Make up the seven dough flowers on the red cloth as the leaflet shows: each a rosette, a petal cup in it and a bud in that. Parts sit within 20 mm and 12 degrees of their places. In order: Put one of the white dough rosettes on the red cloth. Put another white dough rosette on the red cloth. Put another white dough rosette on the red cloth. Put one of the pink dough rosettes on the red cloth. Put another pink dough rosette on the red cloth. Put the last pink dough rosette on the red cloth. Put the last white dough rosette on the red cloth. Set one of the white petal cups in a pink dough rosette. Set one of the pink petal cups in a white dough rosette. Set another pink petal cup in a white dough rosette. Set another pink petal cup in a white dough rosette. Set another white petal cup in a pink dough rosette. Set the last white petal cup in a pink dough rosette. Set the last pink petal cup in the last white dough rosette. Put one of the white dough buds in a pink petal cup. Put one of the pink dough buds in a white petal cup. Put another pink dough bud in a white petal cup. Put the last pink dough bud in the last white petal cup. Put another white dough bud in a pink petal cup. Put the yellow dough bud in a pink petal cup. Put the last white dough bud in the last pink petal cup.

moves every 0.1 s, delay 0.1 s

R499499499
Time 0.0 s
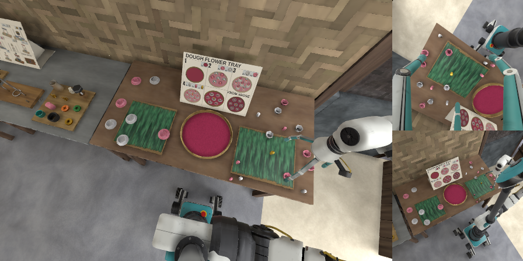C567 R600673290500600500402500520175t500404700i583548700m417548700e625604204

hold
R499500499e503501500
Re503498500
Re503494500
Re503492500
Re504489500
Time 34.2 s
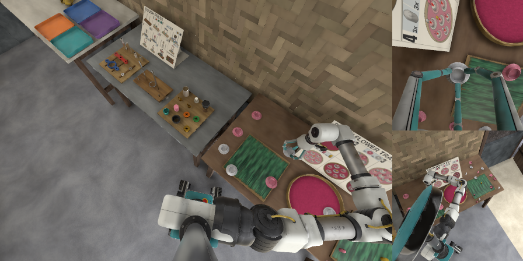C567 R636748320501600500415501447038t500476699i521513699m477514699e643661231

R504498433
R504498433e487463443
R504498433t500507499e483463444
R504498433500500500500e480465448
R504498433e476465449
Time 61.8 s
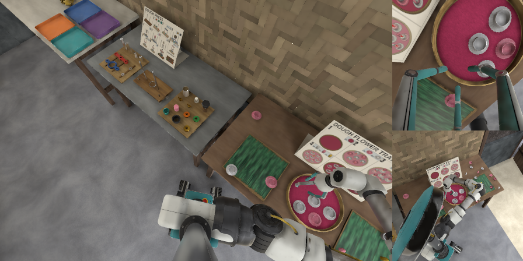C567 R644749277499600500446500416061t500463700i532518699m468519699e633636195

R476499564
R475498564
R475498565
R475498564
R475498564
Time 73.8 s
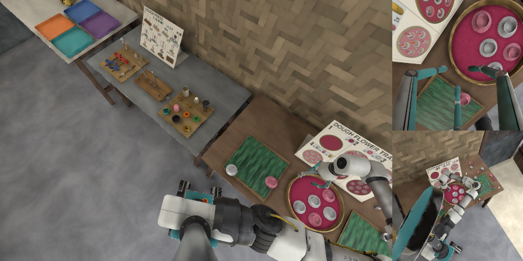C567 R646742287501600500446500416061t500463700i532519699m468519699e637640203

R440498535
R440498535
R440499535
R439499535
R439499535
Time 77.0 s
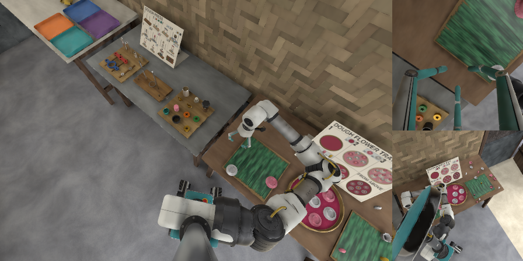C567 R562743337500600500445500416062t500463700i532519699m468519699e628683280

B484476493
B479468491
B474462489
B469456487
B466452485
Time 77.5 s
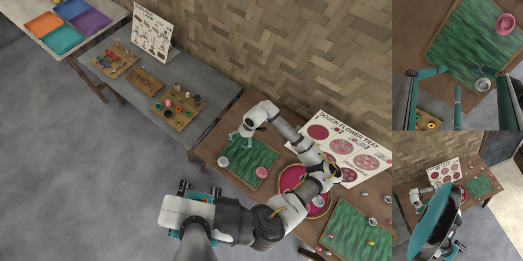C567 R563743337500600500445500416062t500463700i532519699m468519699e628683281

B463448484
B461446483
B460444482
B460444482
B461444483
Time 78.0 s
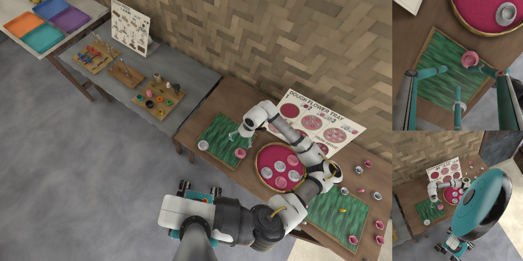C567 R562743337500600500445500416062t500463700i532519699m468519699e625683283

B462446484
B465449485
B468454486
B471459487
B475466489
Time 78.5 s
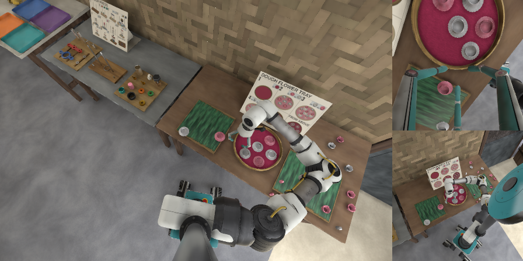C567 R560743338500600500445500416062t500463700i532519699m468519699e623683283

B481473491
B487480494
B492488496
hold
hold
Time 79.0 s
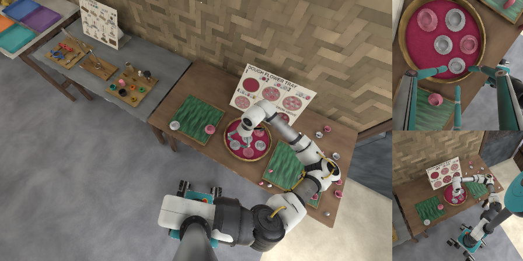C567 R559743338500600500445500416062t500463700i532519699m468519699e624683282

hold
hold
hold
hold
hold
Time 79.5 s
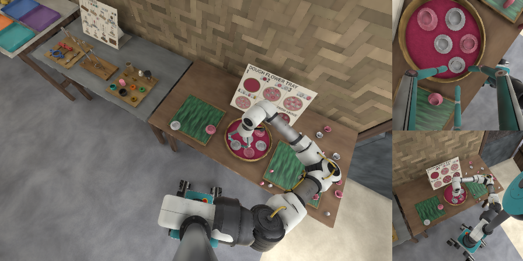C567 R561743338500600500446500416062t500463700i532519699m468519699e627683281

hold
hold
R489501506
R479503513
R467505522
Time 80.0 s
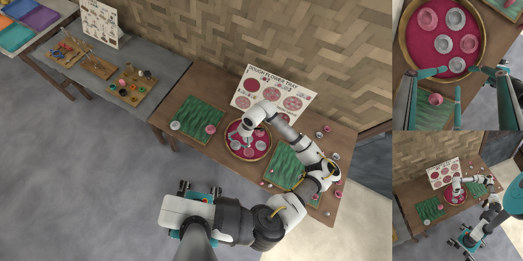C567 R560743339500600500445500416062t500463700i532519699m468519699e626683281

R460506526
R457506528
R456507529
R456507529
R456507529
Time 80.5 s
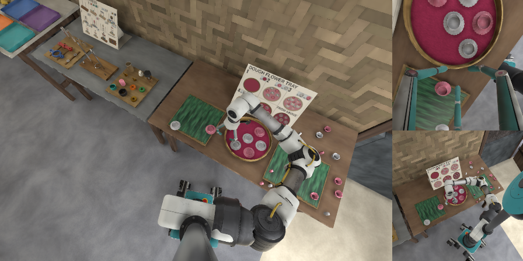C567 R543746350500600499445499416062t500463700i532519699m468519699e614687295

R456505529
R457504529
R462504525
R468506520
R480509512
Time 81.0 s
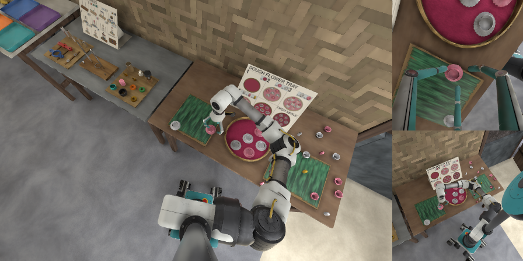C567 R526749362500600499445499416062t500463700i532519699m468519699e597688308

R490511506
R496509501
hold
hold
R499499499
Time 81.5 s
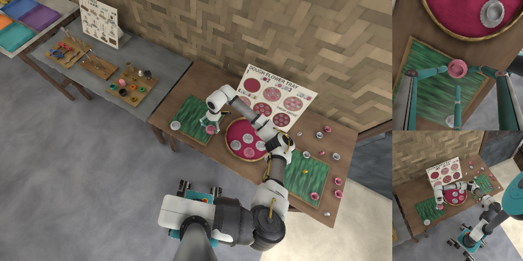C567 R523753365500600500445500416062t500463700i532519699m468519699e592690311

hold
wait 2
R499507499t500503500i498499500m502499500
R499514499501500500500t500504499i497498499m504498499
R500521499t500508498i491495498m509494498
R499521500t500501500i500499500m501500500
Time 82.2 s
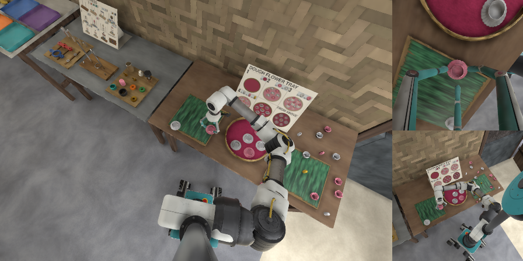C567 R523756365500600500445500416056t500466699i530517699m470517699e593691310

R499518500t500504500i496497500m504497500
R498514499t500498501i503502501m497502501
R499509499i501501501
hold
hold
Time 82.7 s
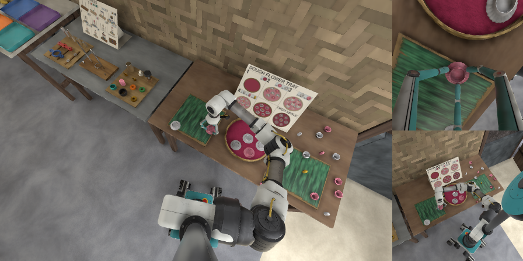C567 R523763365500600500446500416052t500467699i528516699m472516699e592694309

Rt500499500
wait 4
R499498500
hold
hold
hold
Rt500503500i498499500m502499500
Rt500505500i496497500m504498500
Rt500505500i496497500
Rt500505500i496498500m503498500
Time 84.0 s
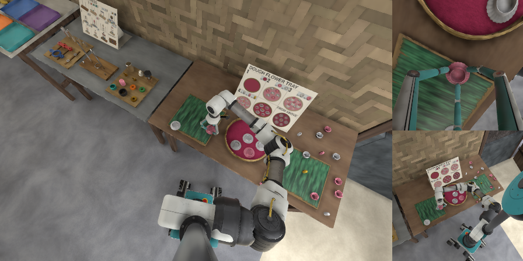C567 R523763365500600501445500416049t500469699i527516700m473516699e592694309

Rt500505500i495498500m503498500
Rt500505500i496498500m503498500
Rt500505500i496497500m503498500
Rt500503499i496497499m504498499
Rt500507498i490494497m509495498
Rt500511497i485491495m514492496
R499498499
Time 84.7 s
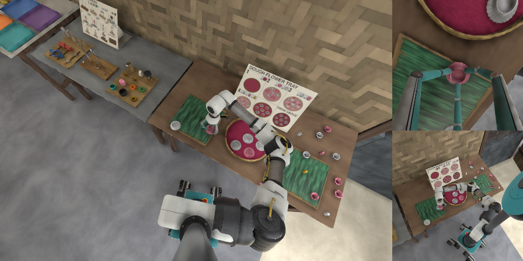C567 R523763365500600501445500416038t500476699i522513700m477513699e592694309

R499489499t500510497i486492495
R499479499m514492496
R499470499
R499468499
R499476499
hold
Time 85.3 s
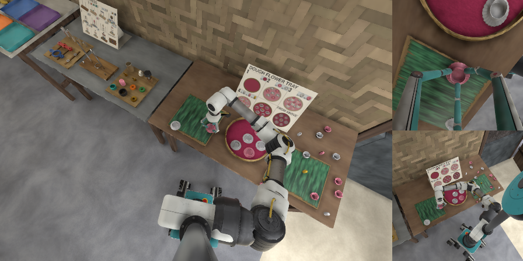C567 R523755365500600501446501416037t500476699i522513699m477513699e593691310

hold
hold
hold
R508492499500498500500
R519488498500496500500
R536487497500495500500
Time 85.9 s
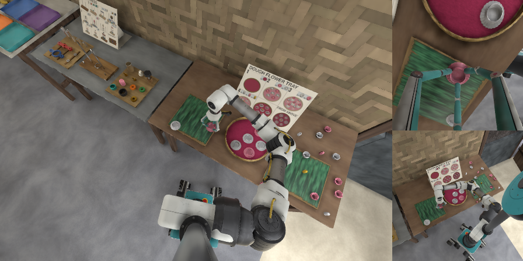C567 R523752365500600501446500416037t500476699i522513699m477513699e594689310

R548492495499494500500
R555496495499494500500
R557498494499494500500
R557501494500494500500
R555505494500494499500
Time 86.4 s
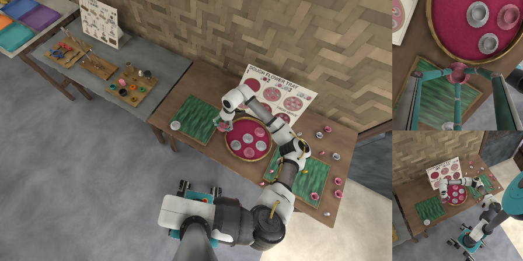C567 R543748363500600500453500412037t500476699i522513699m477513699e607686302

R546514495500494499500
R534522497500495499500t500509498i486493496m515493496
R519527498
R508526499500498500500
R501522499
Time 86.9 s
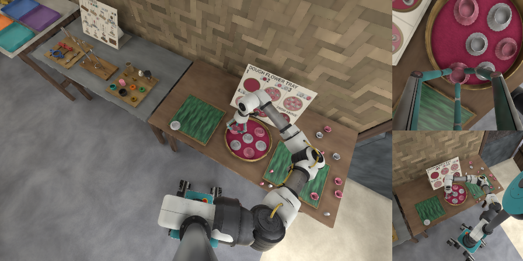C567 R561755362500600500460500408037t500476699i522513699m477513699e617686293

R499519499
R498514499
R498509499
R499504499
R499501499
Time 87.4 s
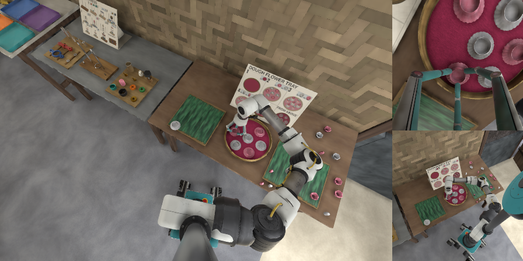C567 R562763362500600500461500408037t500476699i522513699m477513699e616689292

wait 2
Rt500504499i493497498m508496498
R499498499t500499500i499500500m500500501
Ri501500500m499500500
R499497499t500499500i501501500m499501500
R499491499t500498500i502501500m498501500
R498482500t500497500i502501500m498502500
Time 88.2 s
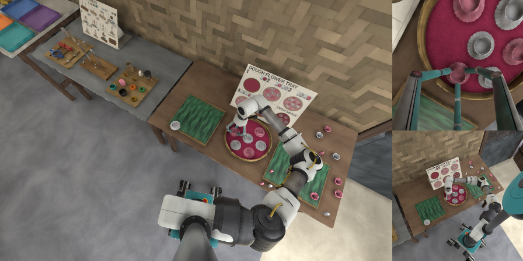C567 R562764362500600500461500408041t500475699i523514700m475514700e616689291

R493470500t500491500i507504500m493504500
R484463501t500490500i508504500m493504500
R467464503
R451471505m498501500
R440482506
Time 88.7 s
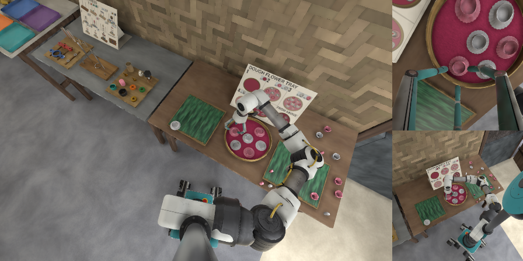C567 R557753363500600500461500408060t500464699i531518700m468519700e615686295

R434491506
R433497506
R432499505
R433499506
R432498506
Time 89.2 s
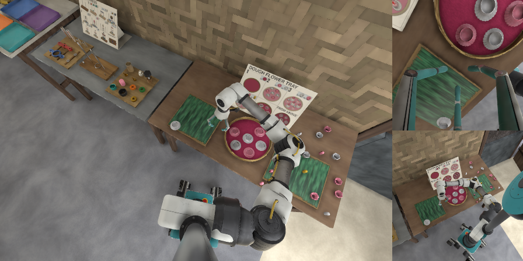C567 R531748365500600499461500408061t500463699i532518700m468519700e598686309

R432498506
R432499506
R433499506
R433499506
R433499506
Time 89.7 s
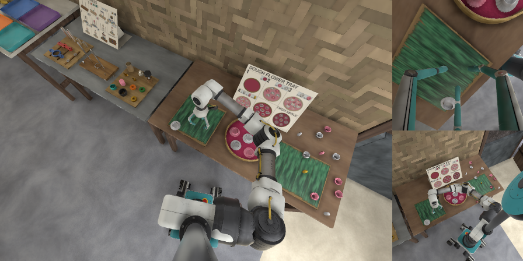C567 R502748368500600499461499408061t500463699i532518700m468519700e575686320

R433499506
R435500506
R438500505
R447502504
R459505503
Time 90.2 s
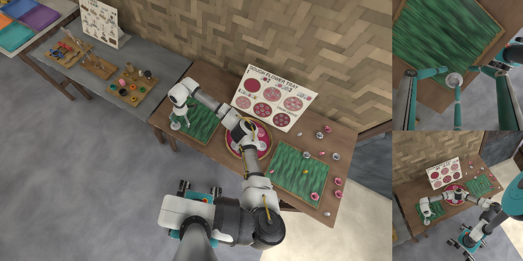C567 R475749371500600499461499408061t500463699i532518700m468519700e550683324

R475509501
R488512500
hold
R500505499
hold
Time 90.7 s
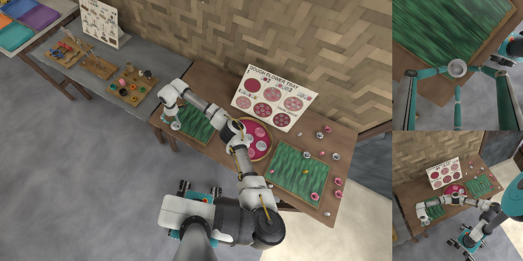C567 R464752372500600499461500408061t500463699i532518700m468519700e540683324

hold
hold
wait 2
R500506499i499499500m501499500
R500514499t500505500i493496499m507496499
R500521499t500501501i498499500m502499500
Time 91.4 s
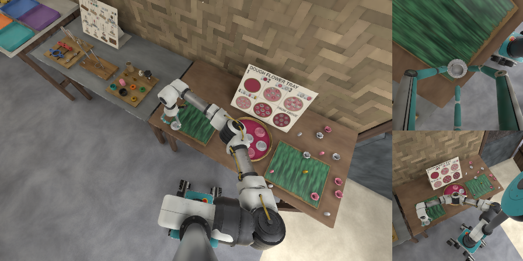C567 R464753372500600500461500408061t500463699i532518700m468519700e540683324

R499521500t500502500i497498499m503498499e498513494
R499519499i501501500m499500500
R499515499t500501500
Ri501501501
R500504499
